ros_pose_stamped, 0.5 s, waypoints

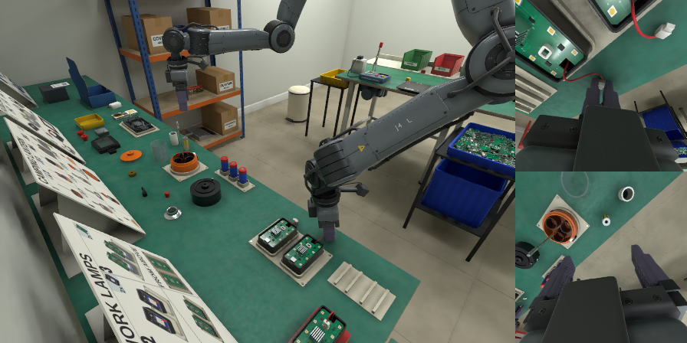R 530 -182 210, 0 0 -100, 0 -100 0, 94. L 160 355 17, -19 6 -98, -30 -95 0, 10. Base. Camera 440 815 575, -15 -81 -57, -98 18 0
right_pose: {position: {x: 0.5302, y: -0.1817, z: 0.2099}, orientation: {x: -1.000, y: 0.000, z: 0.000, w: 0.000}}
right_gripper: {position: 0.0940}
left_pose: {position: {x: 0.1598, y: 0.3555, z: 0.0167}, orientation: {x: -0.983, y: 0.153, z: 0.101, w: 0.017}}
left_gripper: {position: 0.0100}
base: {forward: 0.0000, left: 0.0000, turn_left: 0.000}

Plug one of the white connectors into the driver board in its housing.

right_pose: {position: {x: 0.5303, y: -0.1818, z: 0.2100}, orientation: {x: -1.000, y: 0.000, z: 0.000, w: 0.000}}
left_pose: {position: {x: 0.1579, y: 0.3532, z: 0.0202}, orientation: {x: -0.999, y: 0.018, z: -0.033, w: 0.004}}
left_gripper: {position: 0.0063}
